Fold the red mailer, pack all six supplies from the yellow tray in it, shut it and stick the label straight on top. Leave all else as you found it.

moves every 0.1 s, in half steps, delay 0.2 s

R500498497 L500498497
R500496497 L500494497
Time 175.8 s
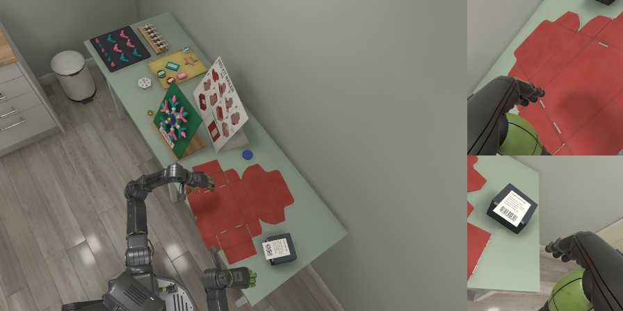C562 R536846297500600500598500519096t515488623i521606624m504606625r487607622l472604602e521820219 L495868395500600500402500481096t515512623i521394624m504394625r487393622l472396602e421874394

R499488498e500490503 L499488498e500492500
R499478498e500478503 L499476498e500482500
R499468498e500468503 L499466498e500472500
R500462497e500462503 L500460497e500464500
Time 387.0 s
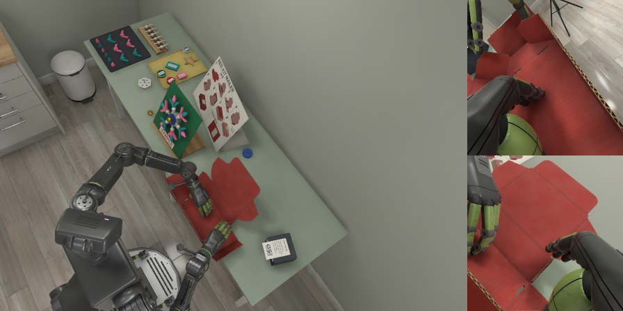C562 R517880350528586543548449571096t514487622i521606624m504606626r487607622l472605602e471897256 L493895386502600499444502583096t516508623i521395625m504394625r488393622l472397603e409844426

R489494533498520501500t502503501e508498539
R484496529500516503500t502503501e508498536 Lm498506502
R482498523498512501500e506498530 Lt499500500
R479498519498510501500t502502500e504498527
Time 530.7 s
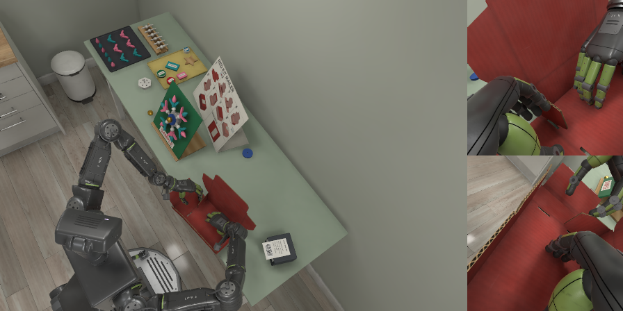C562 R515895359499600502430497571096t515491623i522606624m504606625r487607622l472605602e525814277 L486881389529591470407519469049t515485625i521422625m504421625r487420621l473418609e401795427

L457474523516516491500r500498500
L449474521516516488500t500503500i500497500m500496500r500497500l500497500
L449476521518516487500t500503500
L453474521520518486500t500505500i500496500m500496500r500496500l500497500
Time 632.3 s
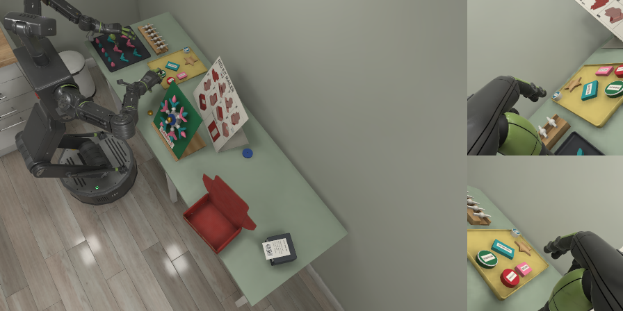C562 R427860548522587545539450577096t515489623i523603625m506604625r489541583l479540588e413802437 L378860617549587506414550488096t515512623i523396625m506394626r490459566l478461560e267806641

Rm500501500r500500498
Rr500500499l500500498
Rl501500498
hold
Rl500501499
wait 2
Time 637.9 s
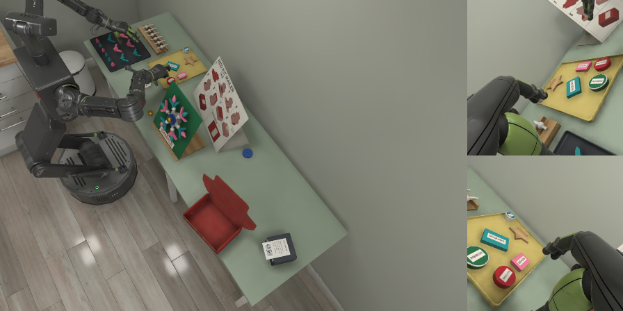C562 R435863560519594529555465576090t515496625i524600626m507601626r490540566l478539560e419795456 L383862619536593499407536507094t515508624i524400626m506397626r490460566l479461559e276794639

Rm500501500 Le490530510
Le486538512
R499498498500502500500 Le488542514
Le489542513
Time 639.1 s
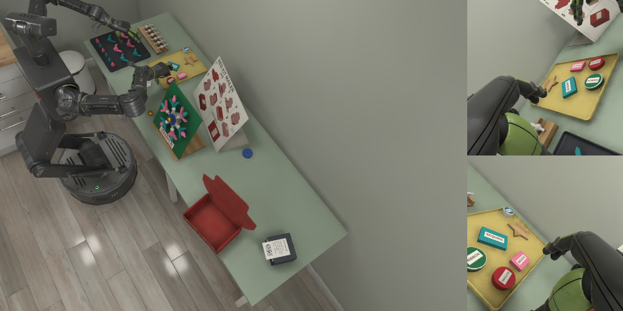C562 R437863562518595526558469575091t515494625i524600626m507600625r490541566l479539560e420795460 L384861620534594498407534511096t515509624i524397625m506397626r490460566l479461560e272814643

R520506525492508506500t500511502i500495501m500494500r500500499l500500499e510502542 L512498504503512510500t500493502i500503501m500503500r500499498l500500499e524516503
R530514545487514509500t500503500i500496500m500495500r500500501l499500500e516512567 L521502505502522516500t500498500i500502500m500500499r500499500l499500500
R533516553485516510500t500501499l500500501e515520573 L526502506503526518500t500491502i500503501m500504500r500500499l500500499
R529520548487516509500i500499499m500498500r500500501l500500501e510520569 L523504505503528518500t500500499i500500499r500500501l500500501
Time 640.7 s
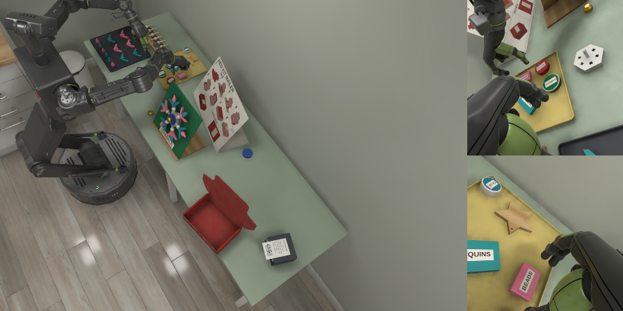C562 R456881590501600500581499558067t515507625i523590625m506587625r490540565l479539559e420808503 L398866620501600499430501571077t515498625i524405627m506408625r490460566l479461559e308820641

Lt500491500i500501500m500505499r500500499l500500499
Lt500500499i500493499m500500499r499500500l500500501
R499500498t500501500i500499500m500499500 Lt500502500i500502499m500499500
R497506500 Lr500500501l500500501
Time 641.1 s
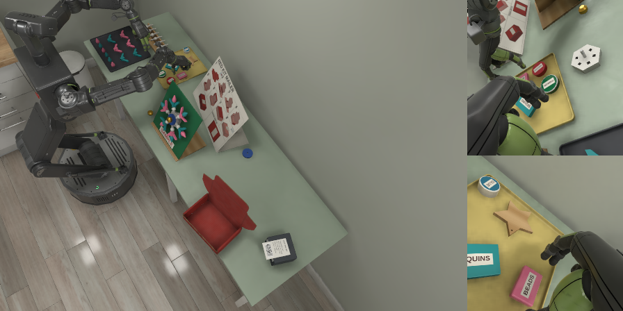C562 R457882591500600500582500557070t515504624i523589625m506589625r490540566l478539560e420809505 L399866620500600499432500573075t515497625i524405626m506409625r490460566l479461559e310820640

R497512500t500503500
R498516501t500509500i500496500m500496500r500500499l501500499
R498520501t500503500i500499500m500499500r500499500l501500500
R499522498t500509500i500495500m500495500r500500499l500500499
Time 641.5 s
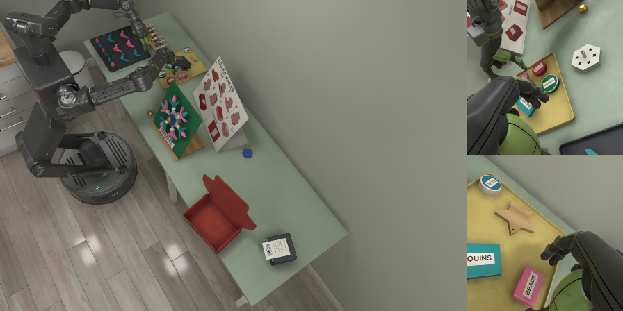C562 R457884591500600500582500557068t515505624i523588625m506588625r490540566l478539560e420810505 L399866620500600499432500573076t515499625i524407625m506408625r490460566l479461560e310820640

R500520497t500498500i500499500m500499500r500500501l500500501
R499518498e496508512
R499514498e496506512
R500510500
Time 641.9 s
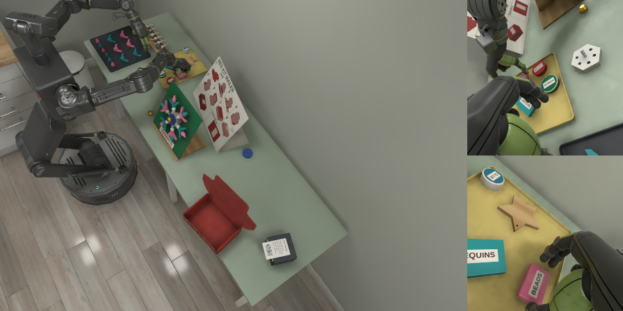C562 R457889591500600500582500557057t515513624i523584625m506584625r490540565l479539559e420813506 L399866620500600499432500573076t515499625i524407625m506408625r490460566l479461560e310820640

R500512497
R499508498
R498504497
hold
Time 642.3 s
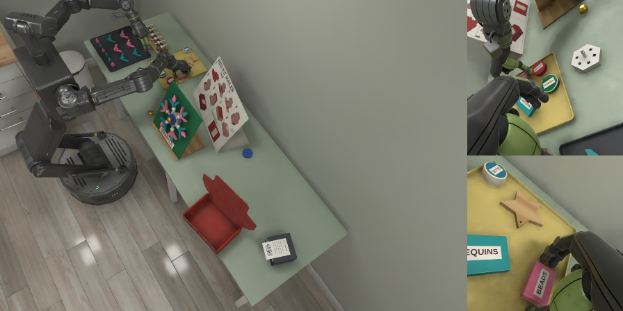C562 R457892592500600500582500557062t515509624i523585625m506585625r490540566l479539560e420814508 L399866620500600499432500573076t515499625i524407625m506408625r490460566l479461560e310820640

hold
R499500498
R499502498t500506500i500495500m500495500
hold
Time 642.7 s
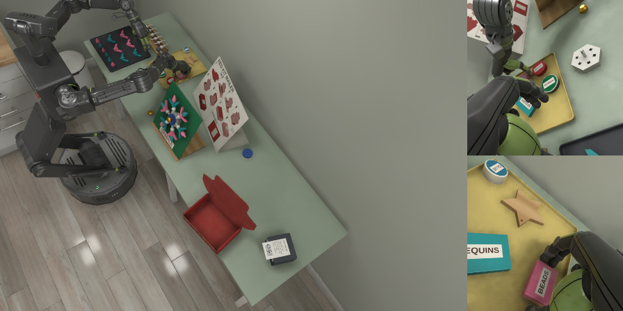C562 R457893592500600500582500557062t515509624i523585625m506585625r490540566l479539560e420815508 L399866620500600499432500573076t515499625i524407625m506408625r490460566l479461560e310820640

Ri500495500m500495500
R498498497t500499500i500495500m500495500
Rt500502500i500499500m500499500
Rt500509500i500498500m500498500r500500498l500500498
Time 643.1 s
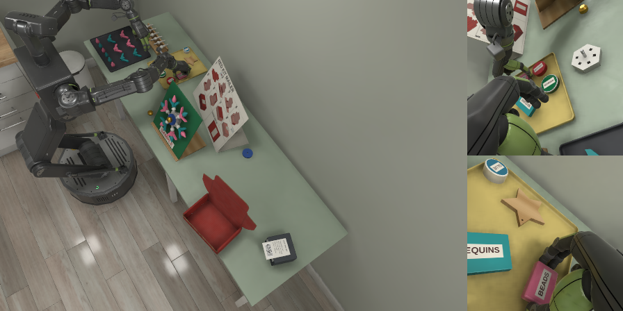C562 R457893592500600500582500557053t515513624i523580625m506581625r490540566l479539560e420815508 L399866620500600499432500573076t515499625i524407625m506408625r490460566l479461560e310820640

Rt501516498i500496499m500497499r500500497
Rt501516498i500494499m500494499r500500497l501500497
Rt501515498i499492499m500492498r500500497
Ri499491499r500500497l501501497
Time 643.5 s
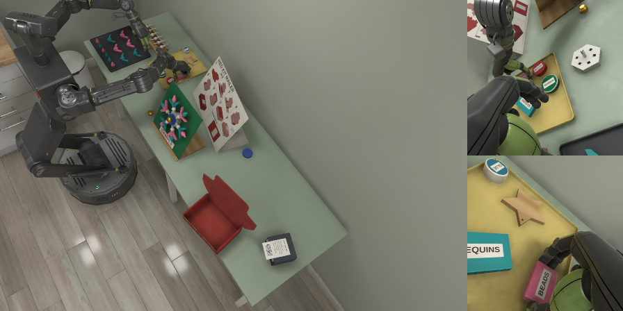C562 R457893592500600500582500557051t515515624i524580625m506581625r490540564l479539558e420815508 L399866620500600499432500573076t515499625i524407625m506408625r490460566l479461560e310820640

R499492498r500500497
R498486497r500500497l500500498
R499478496r500500497l500500498
R499474496
R499470498r500501498l500501498
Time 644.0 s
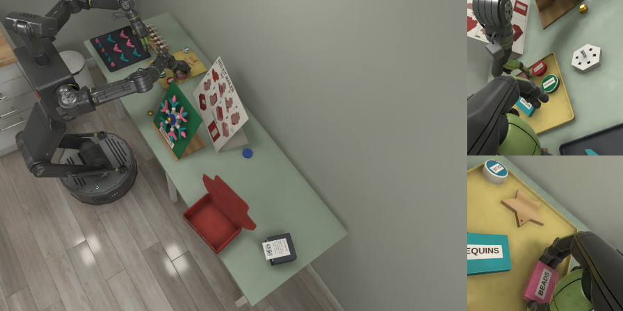C562 R457892592500600500582500557050t515515624i523580625m507580625r490540560l479540555e420814508 L399866620500600499432500573076t515499625i524407625m506408625r490460566l479461560e310820640

R499474498
R499480498 L499498498
R498484497r499501499l500501499
hold
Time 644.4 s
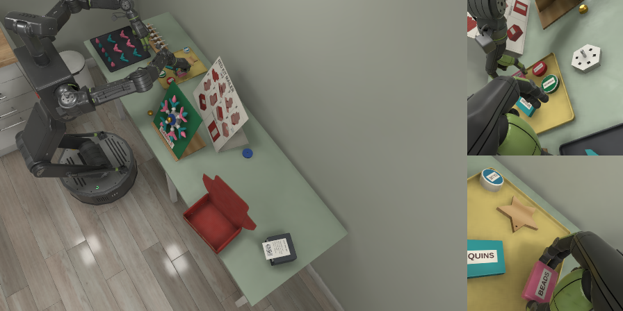C562 R457887591500600500582500557050t515515624i523580625m507580625r491541558l479541552e420812506 L399866620500600499432500573076t515499625i524407625m506408625r490460566l479461560e310820640

hold
Rr500501499
hold
R499494498
R497484495500496500500 L502498496
R496472491500492500500 L505498494500502500500i500502500m500501500
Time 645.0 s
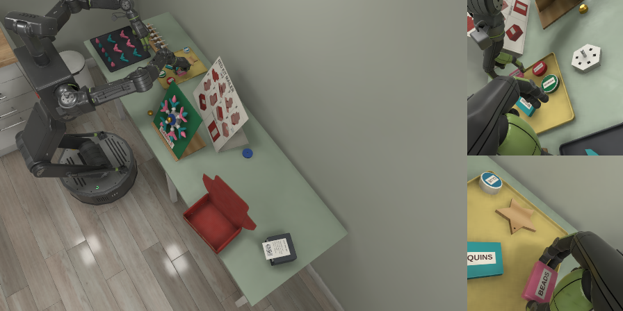C562 R457885591500600500582500557050t515515624i523580625m507580625r490542556l478542551e420811506 L399866620500600499432500573076t515499625i524407625m506408625r490460566l479461560e310820640

R495458486500486500500 L507500490i500501500m500501500
R494450485500480500500e503474473 L510500486502502499500
R487454482502476499500 L511500487502502499500t500499500e520498493
R481466479500474500500 L514500488500502500500t500500499i500501500e520494491
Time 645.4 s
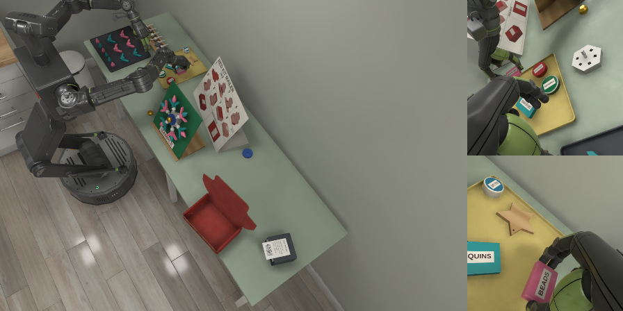C562 R457880590500600500578500562050t515515624i523580625m507580625r490542556l478542551e421808503 L400867619500600499432500574075t515499625i523408625m506408625r490460566l479461560e311821640

R477478477500472500500 L514498488500502500500t500499500e523498491
R473488475500470500500 L512502486e519504492
R470488475500470500500 L517500483500502500500
R469494473500470500500 L519506479500502500500
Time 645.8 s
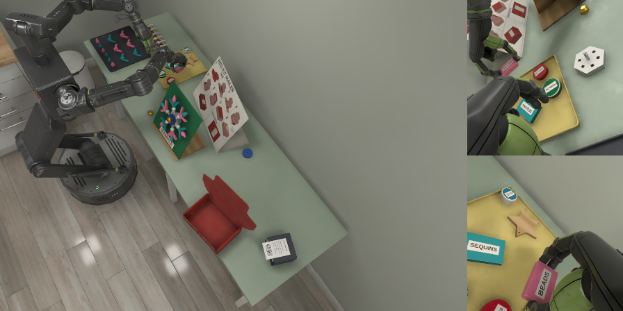C562 R453873586501600500565500576050t515515624i523580625m507580625r490542556l478542551e422804495 L403867617500600500434500575074t515498624i523409625m506409625r490460566l479461560e314820638

R469494473501468502500 L523508477500502500500
R469492473501468502500 L526510474
R470492472500468500500 L525510470502502499500
R471492474498468501500 L526510467
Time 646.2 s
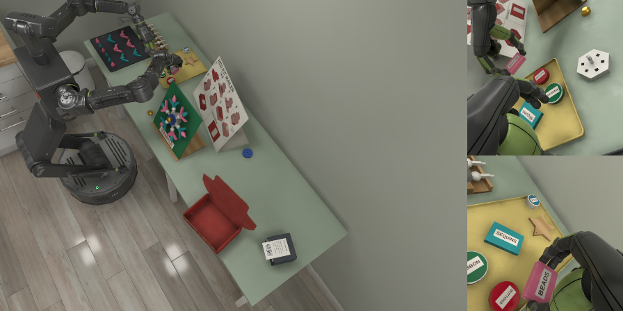C562 R447872581501600501546499589050t515515624i523580625m507580625r490542556l478542551e424804485 L407869613499600500435500576074t515498625i523409625m506409625r490460566l479461560e319821636

R471492474498470501500 L527508466500502500500
R471492474500470500500 L527508466
R471490474500468500500 L528508468499502498500e534500478
R470490475500468500500 L528510468i500501500e534502476
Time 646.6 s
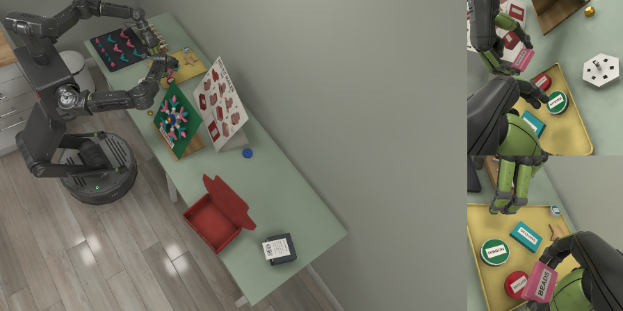C562 R441870575500600500524500597050t515515624i523580625m507580625r490542556l478542551e425807478 L414871606499600500436500577074t515498625i523409625m506409625r490460566l479461560e326822632

R468492476498468501500 L526510471t500499500m500501500
R470492475500470500500 L525510473502502499500
R470492475500470500500 L526510474
R473492475498468501500e500508486 L523514477
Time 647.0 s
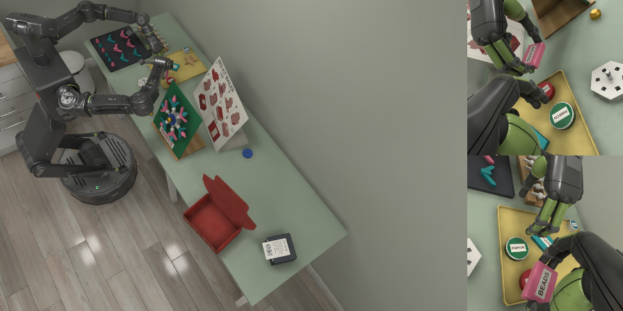C562 R435869570500600500500500600050t515515624i523580625m507580625r490542556l478542551e425809472 L420874600499600499436500577073t515498625i523410625m506409625r490460566l479461560e333823627

R474490477498468501500e500506490 L518518480t500499500m500501500
R472488478500470500500e500508490 L512522486i500501500
R471490479500470500500e500510493 L509522489
R473494480498470501500e500510497 L505524487
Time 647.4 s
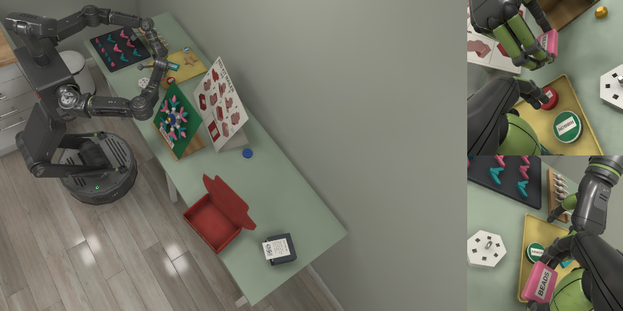C562 R429867565500600500477500597050t515515624i523580625m507580625r490542556l478542551e425811468 L426877595500600500437500578072t515497625i523410625m506410625r490460566l479461560e338825622

R478490483500474500500 L502516489
R484492487500482500500 L500510493
R488496494
hold
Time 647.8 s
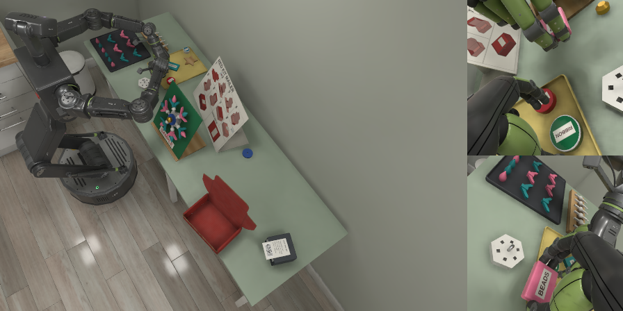C562 R424866560500600501456500590050t515515624i523580625m507580625r490542556l478542551e425813466 L428882592500600500437500578071t515496625i523411625m506410625r490460566l479461560e340828620

hold
R498496501500500500500
hold
hold
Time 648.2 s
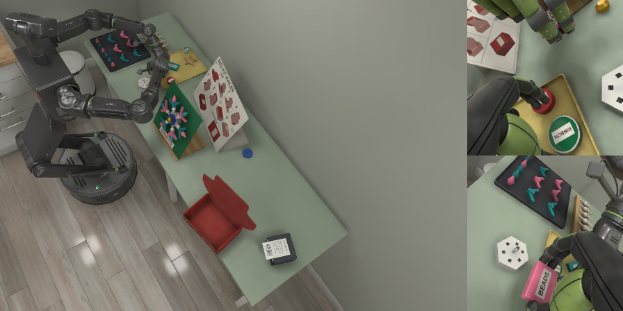C562 R423865559500600500453500588050t515515624i523580625m507580625r490542556l478542551e425813465 L428883592500600500437500578071t515496625i523411625m506410625r490460566l479461560e341828620

hold
R496498501
R495500503 L496498501
hold
R496498501
hold
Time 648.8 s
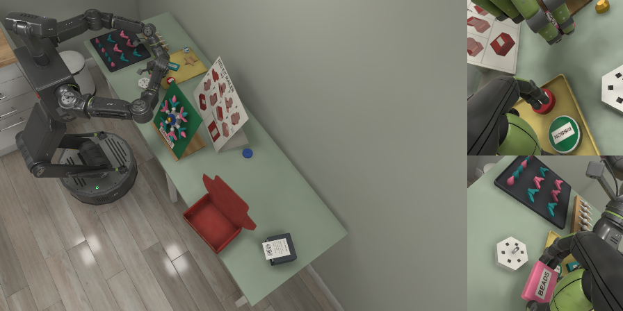C562 R423866560500600501453499588050t515515624i523580625m507580625r490542556l478542551e425813466 L428883592500600500437500578071t515496625i523411625m506410625r490460566l479461560e341828620

hold
L496504501500502500500t500497500i500502500m500502500r500500499
L494510502500506500500t500492501i500505501m500504500r500500498l500500498
L491518501500510500500t500497500i500503500m500502500r500500499l501500500
L490524500500510500500t500490499i500505500m500505499r500500498l500500498
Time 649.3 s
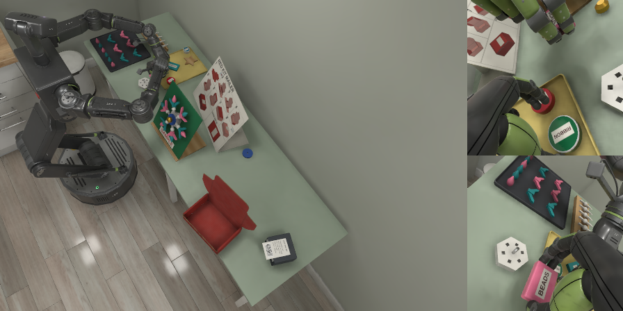C562 R423866560500600501453499588050t515515624i523580625m507580625r490542556l478542551e425813466 L428884592500600500437500578070t515496625i523411625m506411625r490460566l479461560e341829620

L493524500500506500500t500503499i500498500m500499500r500500501l500500501
L494518499m500499500
L496518498
L497516500
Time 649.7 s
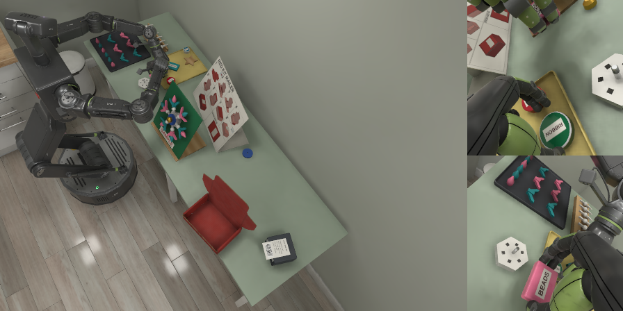C562 R423866560500600501453500588050t515515624i523580625m507580625r490542556l478542551e425813466 L427888592500600500442500582058t515488624i523416625m506415625r490460565l478461558e341832619

L497512500
L497508500
hold
hold
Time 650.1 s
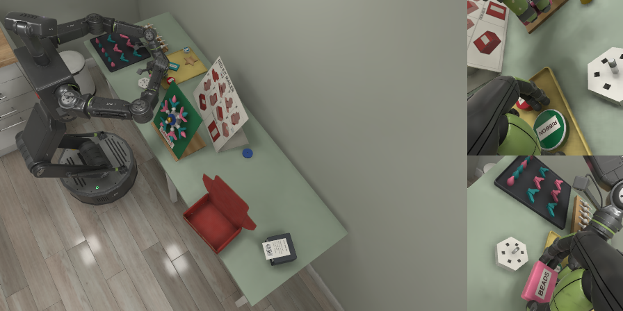C562 R423866560500600501453499588050t515515624i523580625m507580625r490542556l478542551e425813466 L427892592500600500442500582066t515494624i523413626m506413625r490460566l478461560e341834618

hold
Lt500494500i500504500m500505500
hold
Lt500494500i500504500m500505500
Lt500495500i500504500m500505500
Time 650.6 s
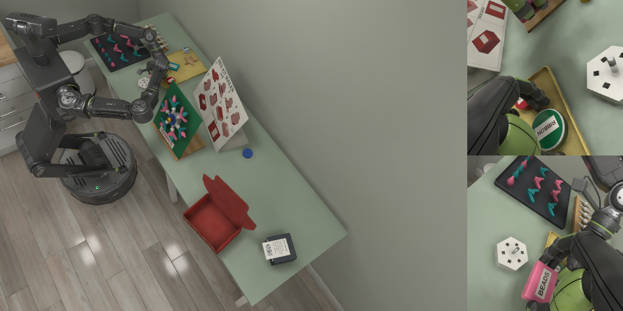C562 R423866560500600501453499588050t515515624i523580625m507580625r490542556l478542551e425813466 L427893592500600500442500582064t515493624i523413626m506414625r490460566l478461560e341834618

Lt500495500i500505500m500505500
Lt500501500i500505500m500500501
Li500505500m500499500
Li500505500
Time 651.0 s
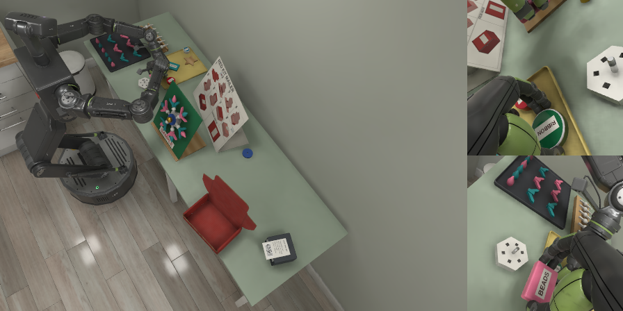C562 R423866560500600501453499588050t515515624i523580625m507580625r490542556l478542551e425813466 L427893592500600500442500582052t515487624i523419626m506420625r490460566l478461560e341834618

Lt500499500i500501499m500501499
Lt500492500i500502500m500504500r500500499l501500499
Lt500486499i500504499m500506499r500500497l501500497
L496496501t501484498i499507499m500507498
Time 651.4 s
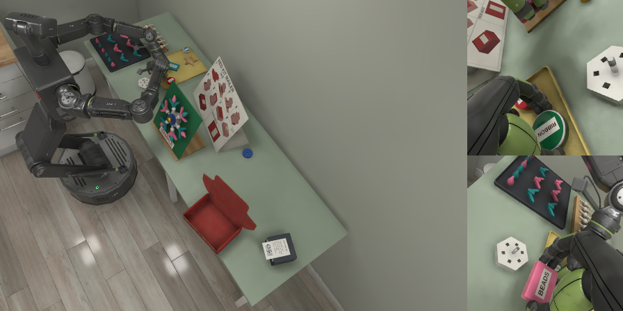C562 R423866560500600501453499588050t515515624i523580625m507580625r490542556l478542551e425813466 L427893592500600500442500582053t515489624i523424625m506419625r490460566l478461560e341834618

L494490499t501486498m500507498r500500497l501500497
L494484499t501485498i499508499m500508498r500500497l501500497
L494478499t501486498m500508499r500500497
L496474501r500500497l500500498
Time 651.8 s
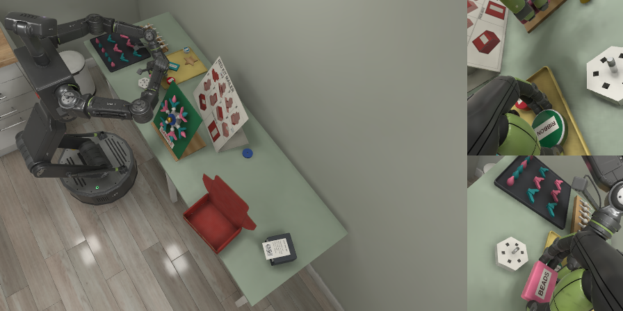C562 R423866560500600501453499588050t515515624i523580625m507580625r490542556l478542551e425813466 L426892592500600500443500582048t515485624i523423625m506421625r490460563l479461557e341834618

L497472502r500499497l500500498e503482500
L497476502
L496482501
L496488501r499499498l500499499
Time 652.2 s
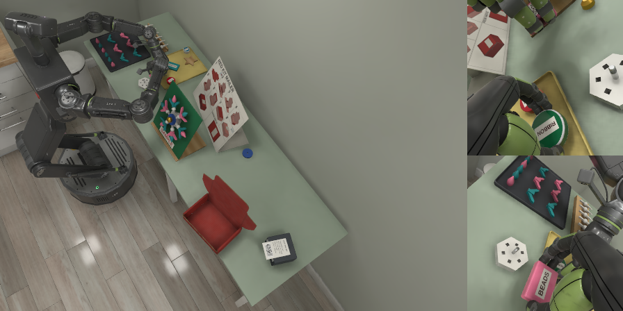C562 R423865560500600501453499588050t515515624i523580625m507580625r490542556l478542551e425813466 L426888592500600500442500582048t515486624i524424625m506421625r491460559l479461554e341831619

hold
hold
Lt502485498r500498499l500499499
hold
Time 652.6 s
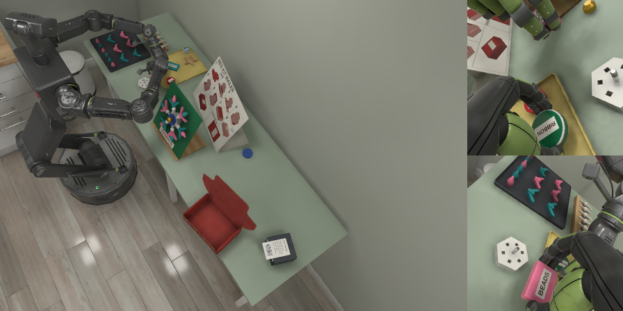C562 R423866560500600501453500588050t515515624i523580625m507580625r490542556l478542551e425813466 L426885592500600500442500582048t515486624i524424625m506421625r490459557l479460552e340830620

L494492499
L491482501
L486470505500498500500
L481458508
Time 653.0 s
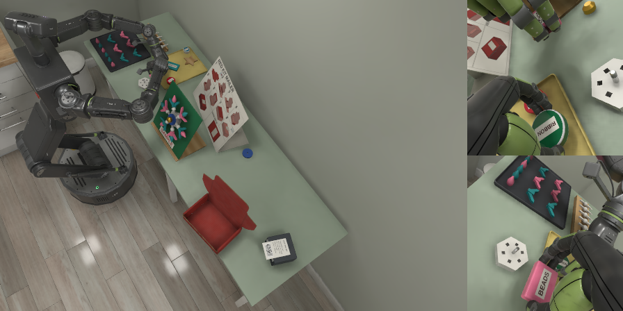C562 R423866560500600501453499588050t515515624i523580625m507580625r490542556l478542551e425813466 L426884592500600500443500582048t516486624i524424625m506421625r490457556l478459551e340830620

L480452509500498500500
L481452511499496498500
L475460513e476476522
L464470518500496500500
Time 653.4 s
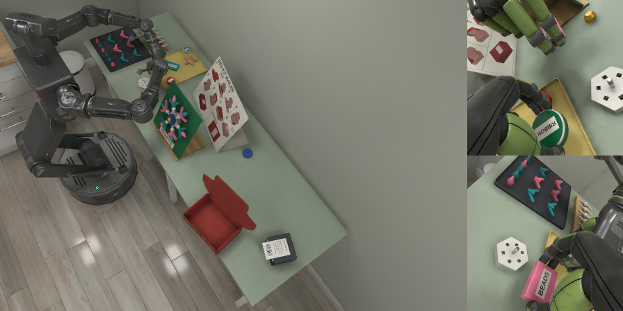C562 R423865560500600501453499588050t515515624i523580625m507580625r490542556l478542551e425813466 L422876594500600500441500581048t516486624i524424625m506421625r490457556l478459551e337826623

L453482521
L447486525498496501500
L444488528498496501500
L443488531500496500500
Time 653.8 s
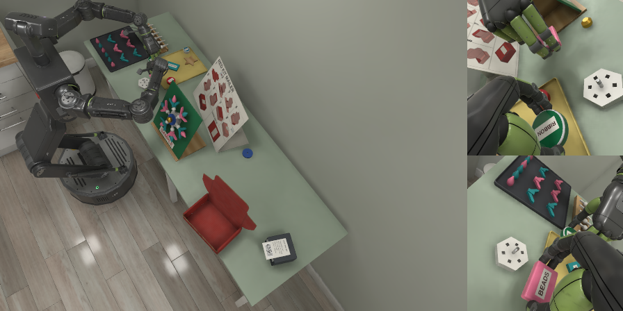C562 R423865560500600501453499588050t515515624i523580625m507580625r490542556l478542551e425813466 L415871597500600500439500579048t516486624i524424625m506421625r490457556l478459551e329821630

L443488531500496500500e446492528
L445486529500496500500e447490525
L444486528498496501500e447496523
L444488528498496501500e448496520
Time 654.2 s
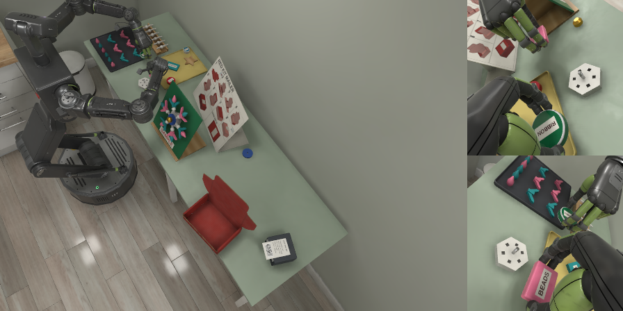C562 R423866560500600500453500588050t515515624i523580625m507580625r490542556l478542551e425814466 L403868604500600500436500577048t516486624i524424625m506421625r490457556l478459551e317820637

L444494528501496502500
L442492529
L449490524500498500500
L462492519
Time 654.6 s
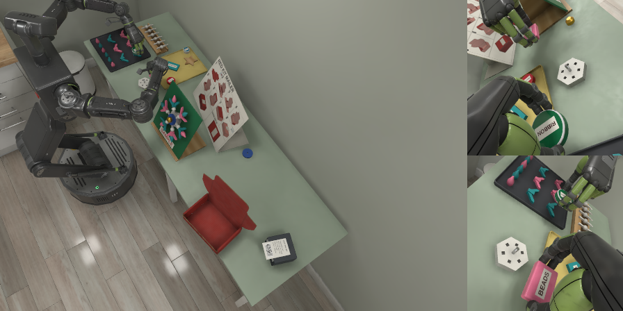C562 R423866560500600500453500588050t515515624i523580625m507580625r490542556l478542551e425813466 L391867610500600500434500575048t516486624i524424625m506421625r490457556l478459551e305819642

L476494512498498501500t500485498l500499500
hold
L497498500
hold
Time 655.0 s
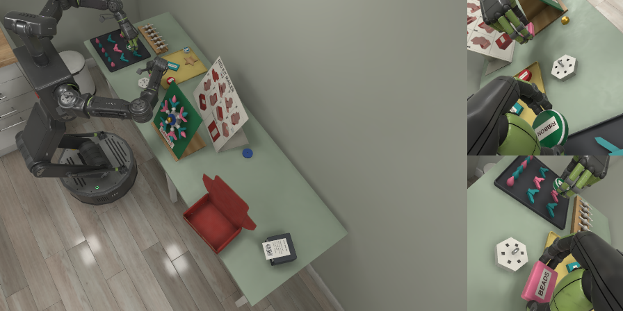C562 R423865560500600500453500588050t515515624i523580625m507580625r490542556l478542551e425813466 L384865614500600499433501574048t515486624i524424625m506421625r490457556l478458551e296819644

hold
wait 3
L500498497
hold
hold
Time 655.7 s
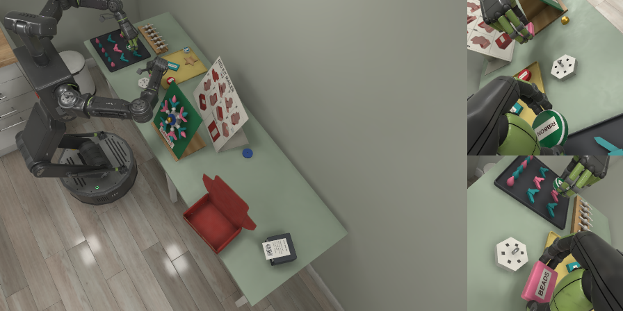C562 R423865560500600500453500588050t515515624i523580625m507580625r490542556l478542551e425813466 L384865614500600499433500574048t515486624i524424625m506421625r490457556l478458551e296819644

hold
B497499500
B489495500
B477489500
B465483500
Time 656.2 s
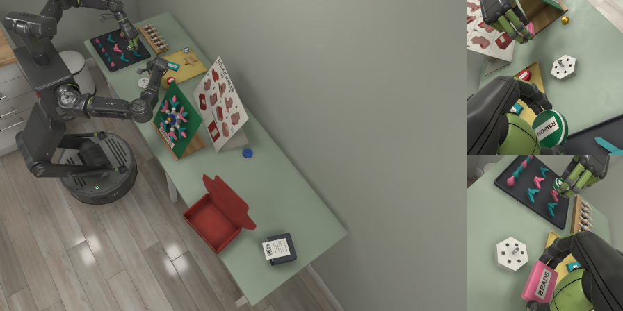C562 R423866560500600500453500588050t515515624i523580625m507580625r490542556l478542551e425813465 L384866614500600499433500574048t515486624i524424625m506421625r490457556l478458551e296819643

B455479500
B448476500
B444475500
B444474500
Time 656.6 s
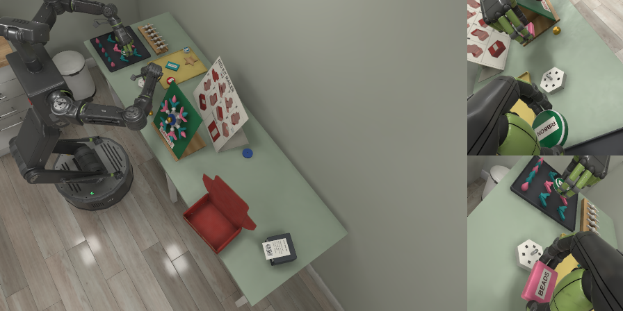C562 R415865547500600500453500588050t515515624i523580625m507580625r490542556l478542551e418813451 L376865601500600499433500574048t515486624i524424625m506421625r490457556l478458551e288819630

R502500503 B446475500
B451478500
B459482500
B469486500
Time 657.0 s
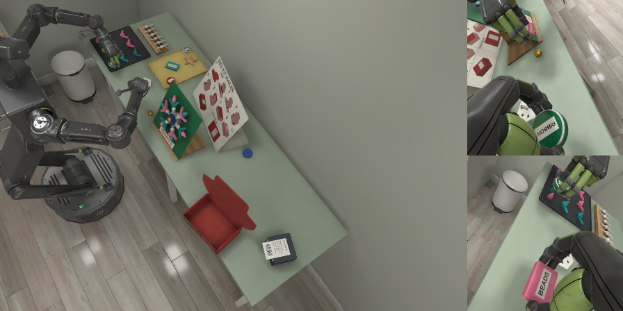C562 R402865523500600501453500588050t515515624i523580625m507580625r490542556l478542551e405813429 L363865577500600499433500574048t515486624i524424625m506421625r490457556l478458551e275819607

L499502506500500500500 B481491500
B493496500
B499496500
B501492500
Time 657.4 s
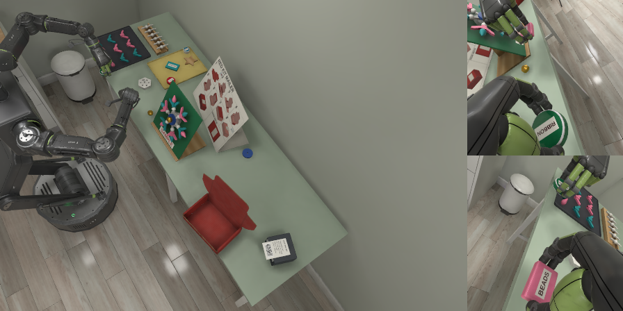C562 R394865509500600501453499588050t515515624i523580625m507580625r490542556l478542551e397813416 L355865563500600500433500574048t515486624i524424625m506421625r490457556l478458551e268819593

B500486500
Lt502485498m500508498 B499480500
B499474500
B499469500
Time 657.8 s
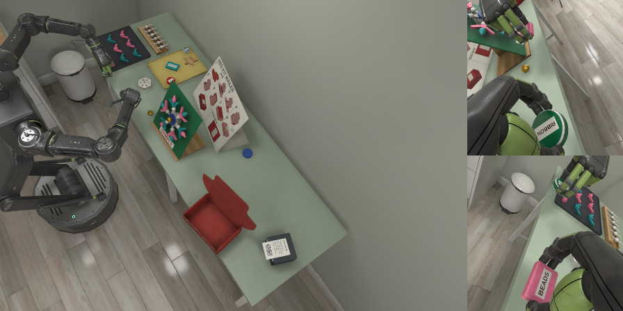C562 R396866508500600500453500588050t515515624i523580625m507580625r490542556l478542551e399813413 L358866563500600499433501574048t515486624i524424625m506421625r490457556l478458551e270819591

B498464500
B498460499
B499456499
L499496496 B499451500
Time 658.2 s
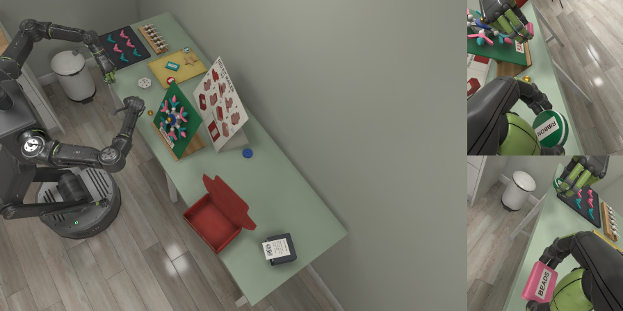C562 R403865496500600500453500588050t515515624i523580625m507580625r490542556l478542551e406813402 L364866551500600499433500574048t516486624i524424625m506421625r490457556l478458551e277819580

B498446500
B498443499
B498440499
Rt501515498i500492500m499492499r500501499 B497438499
